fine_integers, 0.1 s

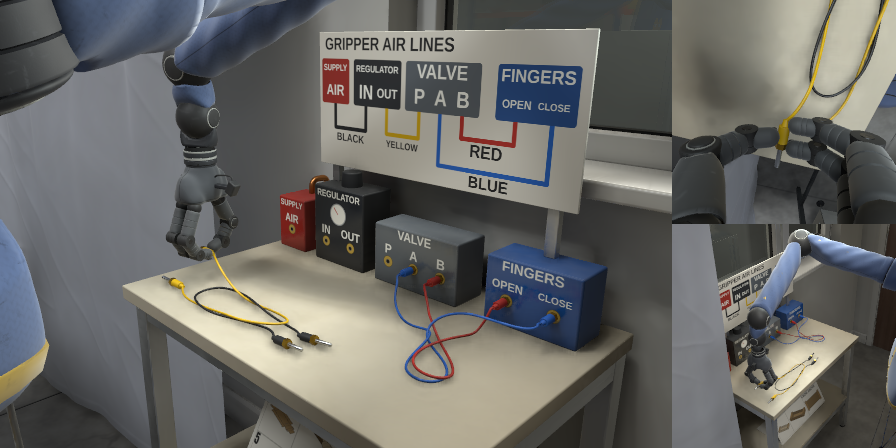R 711 62 47, 0 1 -100, -99 16 0, 8, tips 0 -17 158, 15 14 159, -15 13 159. Camera -191 -627 447, 87 40 -29, 42 -91 -1
71134,6246,4670,-20280,23933,57,786,0,-1683,15786,1517,1391,15935,-1517,1316,15950

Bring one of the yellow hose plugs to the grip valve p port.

71163,4179,5924,-19746,24385,72,0,0,-893,15369,1517,715,15615,-1517,728,15719
